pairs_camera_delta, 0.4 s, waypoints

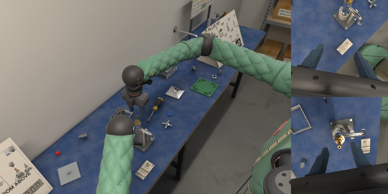R -40 68 1021, 5 73 69, 84 35 -43, 50. L -62 176 858, 6 38 93, 100 2 -7, 70. Base. Camera 965, -3 -73 -68

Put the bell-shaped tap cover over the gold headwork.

R: position x=+41 y=-96 z=+93 rotation rx=+3.5 ry=+2.0 rz=-0.5 grip=+3 | L: position x=+0 y=+0 z=+0
